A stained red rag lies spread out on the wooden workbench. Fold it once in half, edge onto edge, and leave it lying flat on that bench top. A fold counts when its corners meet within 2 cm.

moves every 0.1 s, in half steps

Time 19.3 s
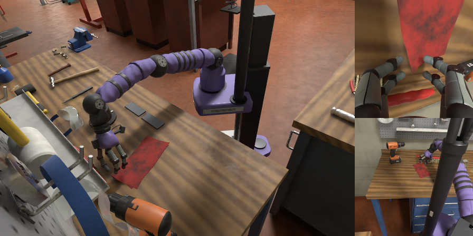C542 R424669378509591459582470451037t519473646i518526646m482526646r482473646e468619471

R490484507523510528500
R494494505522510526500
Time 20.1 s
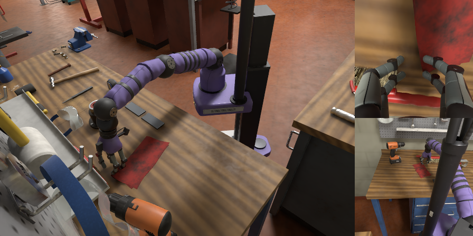C542 R420672381484596479580500441036t519474646i518526646m482525646r482474646e476617464

R499514501
hold
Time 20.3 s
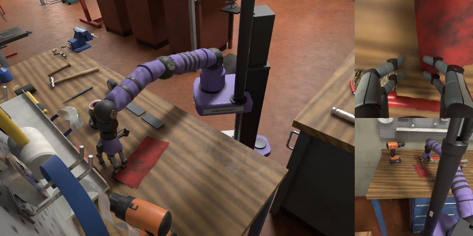C542 R420674381484597480580501441036t519474646i518526646m482525646r482474646e475618464

R499502501
hold
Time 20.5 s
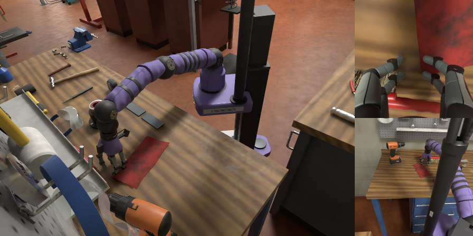C542 R420674381484597480580501441036t519474646i518526646m482525646r482474646e475618464

R500500500
hold
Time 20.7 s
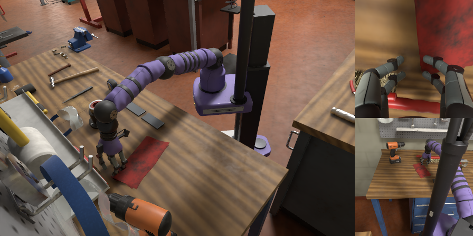C542 R420674381484597479580501441036t519474646i518526646m482525646r482474646e475618464

R504486499i500499500
R509460497
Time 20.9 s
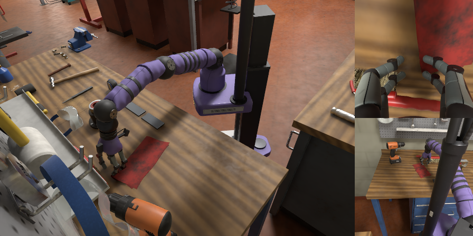C542 R420672381484597480580501441036t519474646i518526646m482525646r482474646e476618464

R524436496499500501500
R545424493
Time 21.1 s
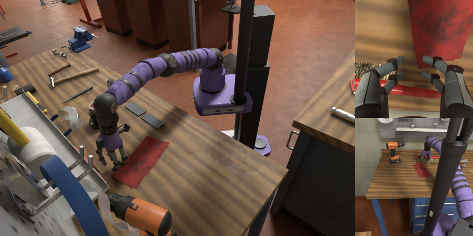C542 R423664381483596479580501440035t519474646i518525646m482525646r482474646e477615463

R564424489500500497500
R578432484503500494500
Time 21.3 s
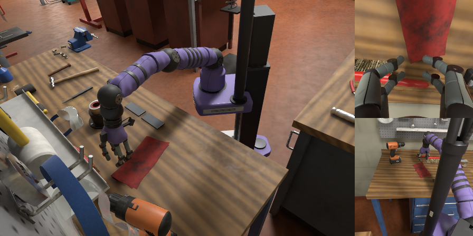C542 R429658380484596479580500440035t519474646i518525646m482525646r482474646e481610464

R584444484504500493500
R584454484504500493500
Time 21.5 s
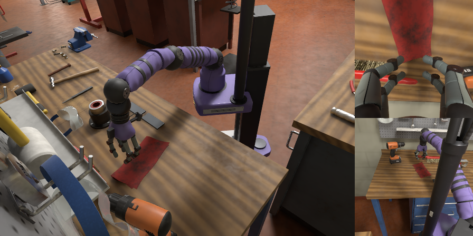C542 R441650377487597481580499440035t519474646i518525646m482525646r482474646e485607462

R575464487503498494500
R564474489503498494500
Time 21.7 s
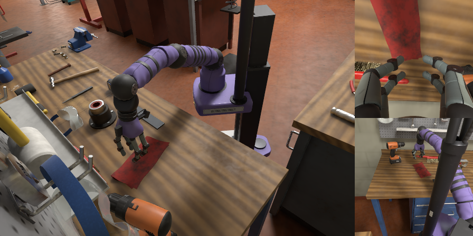C542 R449647376489598482581498441035t519474646i518525646m482525646r482474646e489605461

R544482494
R520494495500500497500
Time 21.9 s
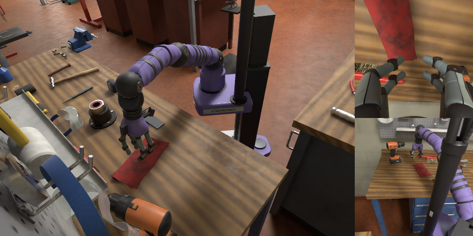C542 R453645375490598482581498441035t519474646i518525646m482525646r482474646e491604460

hold
hold
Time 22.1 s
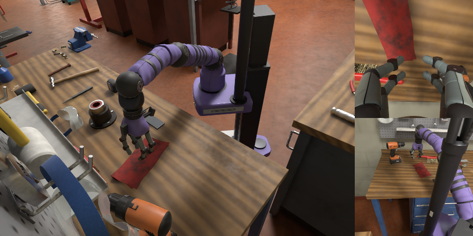C542 R453645375490598482581497441035t519474646i518525646m482525646r482474646e491604460

hold
hold
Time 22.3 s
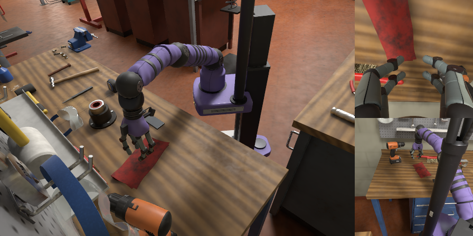C542 R453645375491598482581497441035t519474646i518525646m482525646r482474646e491604460

hold
hold
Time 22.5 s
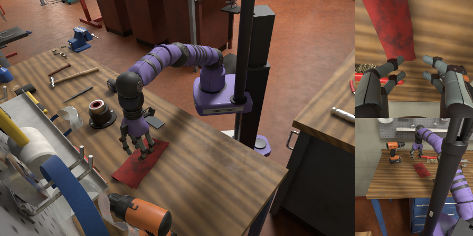C542 R453645375491598482581497441035t519474646i518525646m482525646r482474646e491604460

hold
hold
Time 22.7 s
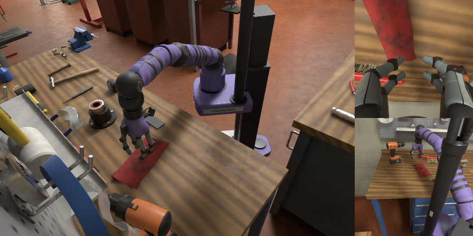C542 R453645375491598482581497441035t519474646i518525646m482525646r482474646e491604460

done
